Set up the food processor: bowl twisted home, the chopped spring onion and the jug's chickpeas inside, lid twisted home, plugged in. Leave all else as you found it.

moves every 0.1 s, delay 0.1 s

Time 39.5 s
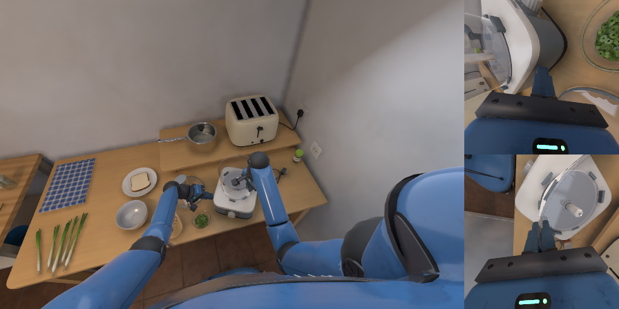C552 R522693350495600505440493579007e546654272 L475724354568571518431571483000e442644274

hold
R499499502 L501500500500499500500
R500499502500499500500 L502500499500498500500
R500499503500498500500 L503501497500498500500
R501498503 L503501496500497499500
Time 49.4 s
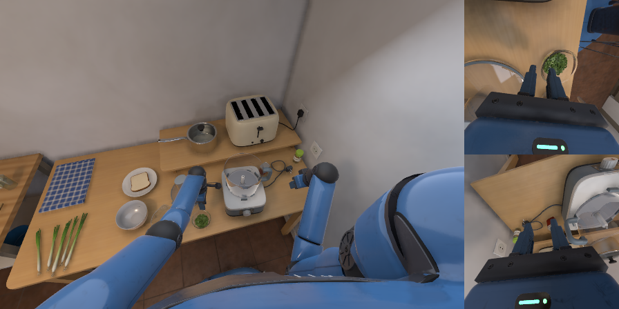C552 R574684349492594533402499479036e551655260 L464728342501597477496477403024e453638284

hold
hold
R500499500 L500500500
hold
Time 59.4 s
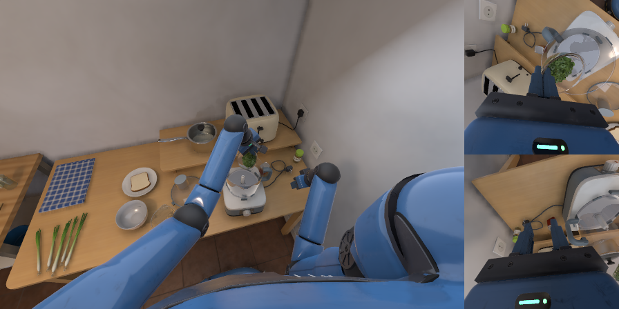C552 R575684349493594534403500477036e551655260 L528656376537589525426545450006e474626292

L520498509501505499500
L511498506501503499500
L504498503
hold
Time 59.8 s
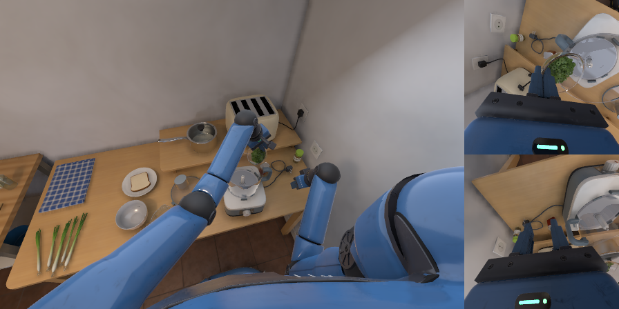C552 R575684349492594534403500477036e551655260 L537656380541588524423547457006e478619296

hold
hold
hold
L500500500500500499500
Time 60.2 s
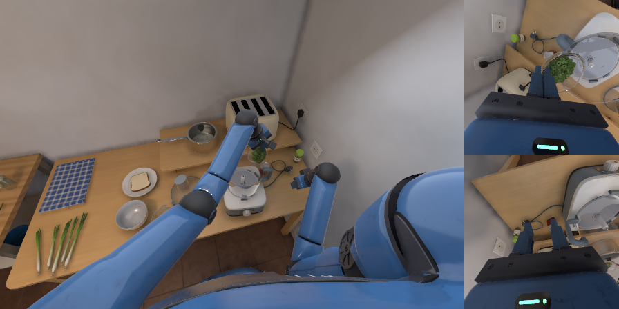C552 R575684349492594534403500477036e551655260 L538656381541588524423547457005e479619296

L499499500501500498500
L497498499502500496500
L496498498503500495500
L495498497504500493500
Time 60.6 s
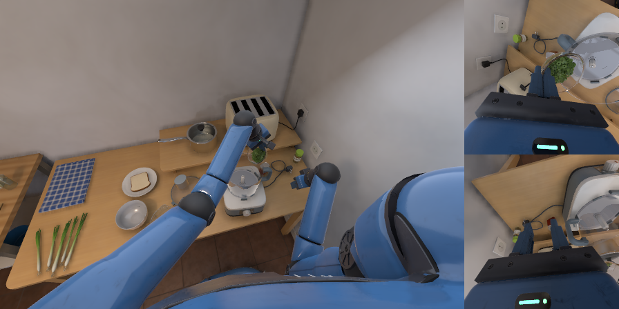C552 R575684349492594534403500477036e551655260 L537655380544586525425550458006e477621295

L494498497505500492500
L495498497505500492500
L496498497505500492500
L495498497505500492500
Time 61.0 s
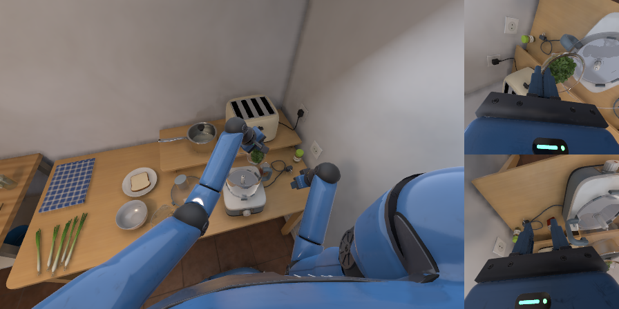C552 R575684349492594534403500477036e551655260 L535655379553579531431561462006e473628291

L495498497504500492500
L495498497504501491500
L495498497505500491500
L495498497505500492500
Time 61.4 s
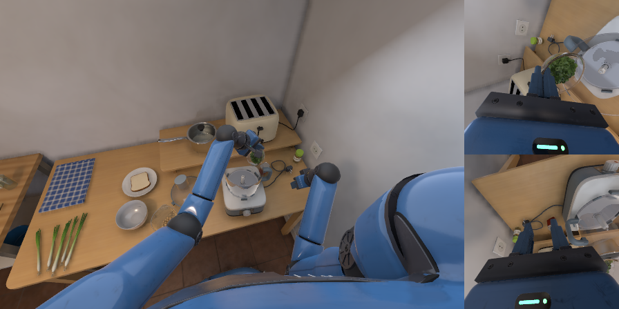C552 R575684349492594534403500477036e551655260 L533654378563569536440572466006e468634286

L495497497505500492500
L495497497505500492500
L495498496505500492500
L495497496505500491500
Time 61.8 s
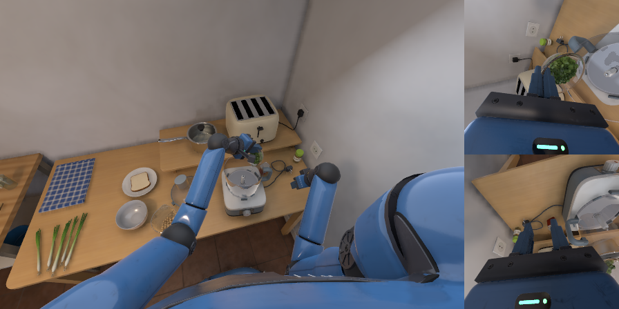C552 R575684349492594534403500477036e551655260 L531653377570558541449581472006e463639280

L494498497504500491500
L494499497504500492500
L494499497505500492500
L495500496505500492500
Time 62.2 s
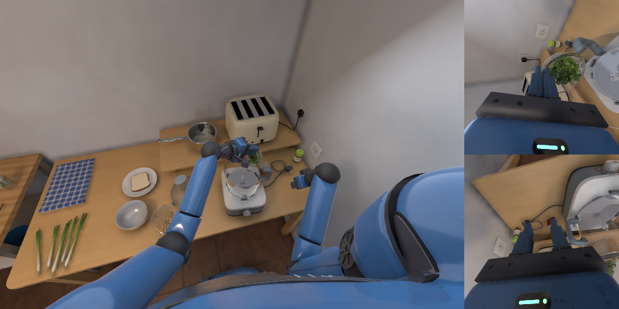C552 R575684349492594534403500477036e551655260 L528653376577545544460589478006e460643275

L495499496505500491500
L495500497505500491500
L495501497505500492500
L494501496505500492500
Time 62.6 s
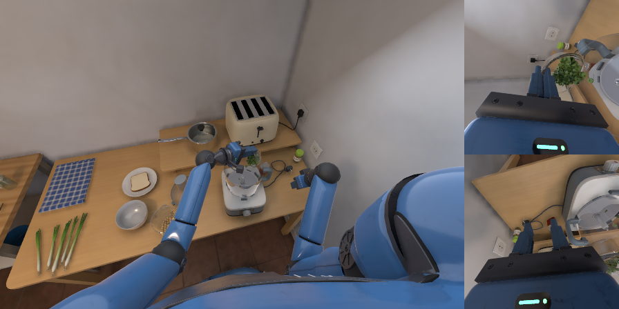C552 R575684349492594534403500477036e551655260 L526653374582531547472595485006e457646270

L493501496505500492500
L494500497505500492500
L494500497504500491500
L494501496504500491500
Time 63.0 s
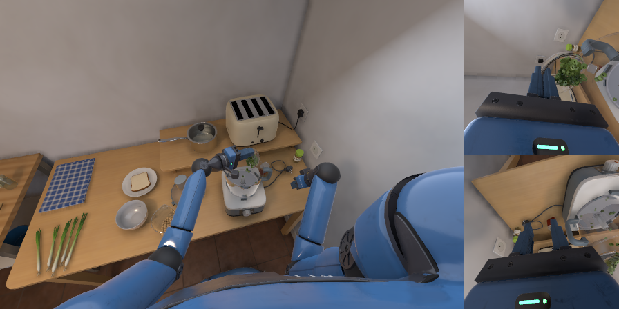C552 R575684349492594534403500477036e551655260 L523653373585518549484598492006e455648267

L494500496505500492500
L494499496505500492500
L494500496505500492500
L493501496505500492500
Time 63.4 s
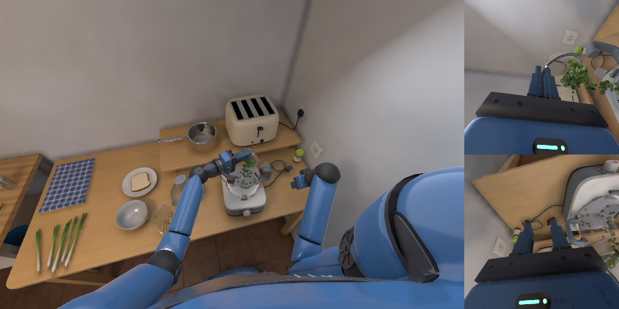C552 R575684349492594534403500477036e551655260 L521653371587503550497600499005e453649264

L493500497505500491500
L493500497505500491500
L493500496505500492500
L494501495505501492500
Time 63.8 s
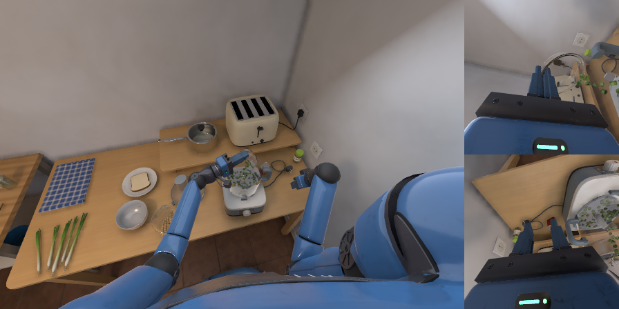C552 R575684349492594534403500477036e551655260 L517654370586488550510599507005e452649263

L494501495504501492500
L494500496504500492500
L495500497504500494500
L497500498503500496500
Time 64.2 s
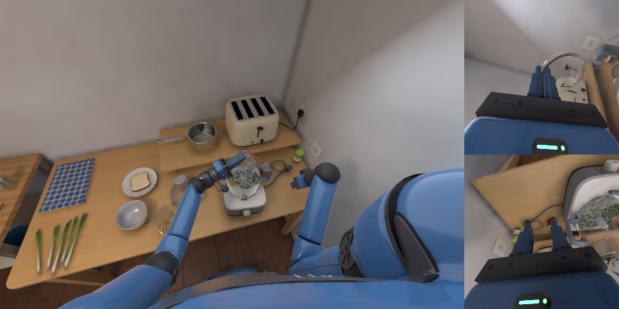C552 R575684349492594534403500477036e551655260 L515655368584474548522597513005e452649264

L498500499501500497500
hold
hold
L500499499
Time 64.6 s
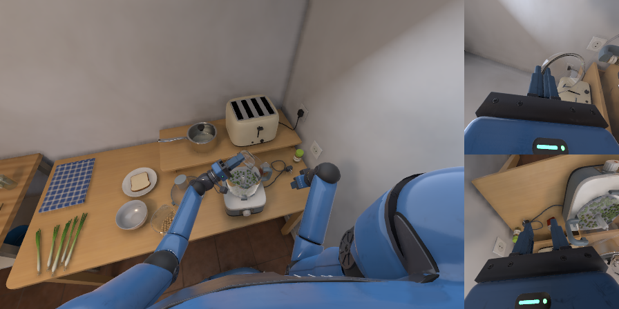C552 R575684349492594534403500477036e551655260 L514655368583469547526595515005e452649265

hold
hold
hold
L498498500500500501500
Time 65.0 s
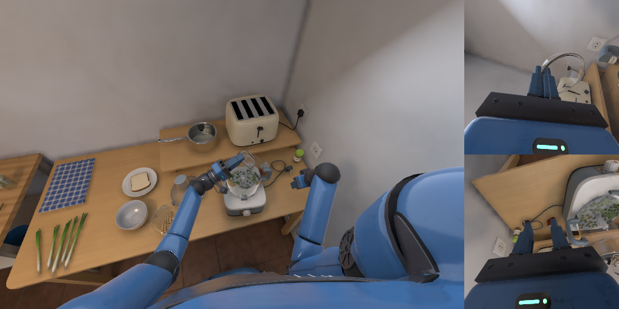C552 R575684349492594534403500477036e551655260 L514655367583470547526595515005e452649265

L496495499499500503500
L492491499497500507500
L488488499495500509500
L485485498493500511500
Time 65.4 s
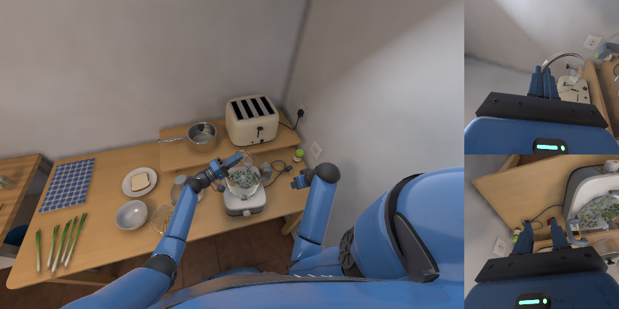C552 R575684349492594534403500477036e551655260 L511652367585478548519597512005e451650262

L483485498492499513500
L483488497492498513500
L485492496491497513500
L486498496490495512500
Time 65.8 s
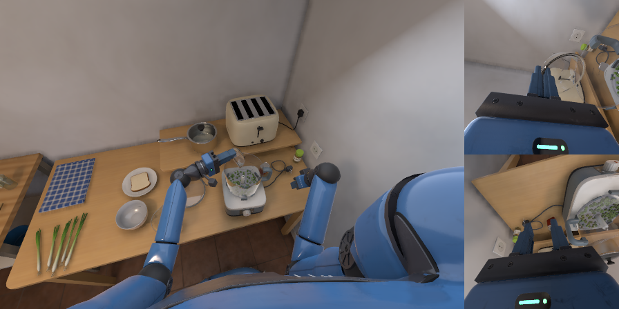C552 R575684349492594534403500477036e552655260 L504646366586501551499600500005e448651257

L486501497491494511500
L486501496491494512500
L486501495491494512500
L486502495491494511500
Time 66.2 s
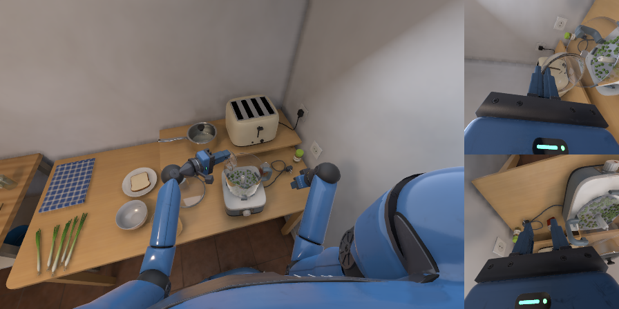C552 R575684349492594534403500477036e551655260 L497647364578524557481597484005e447652254

L486502494490494511500
L486502494490494512500
L486502494491495512500
L486503494491495511500
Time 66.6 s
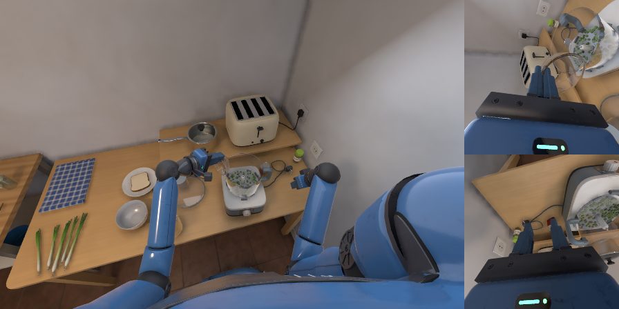C552 R575684349492594534403500477036e551655260 L491648362567546559467589468005e447652254

L485504494490494511500
L485507493490493511500
L486510492489492510500
L488515491489492508500
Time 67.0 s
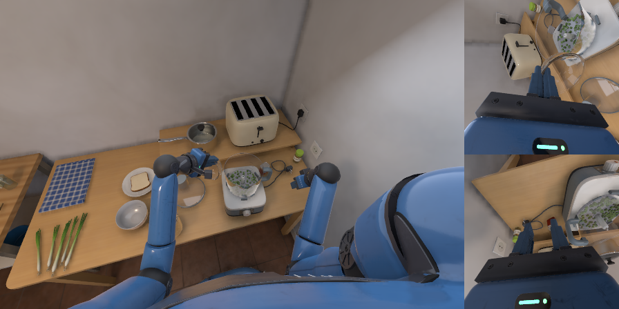C552 R575684349492594534403500477036e551655260 L484651359551565556457576452005e448652257

L489519491489492507500
L489522490488492507500
L489523489487491507500
L490524489488491506500
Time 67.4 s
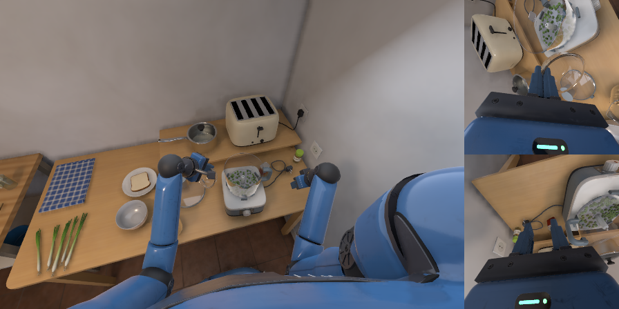C552 R575684349492594534403500477036e551655260 L479659355537579549456561434005e449651257

L490525489488491506500
L489525488488491506500
L489524488488491506500
L490523488488491506500
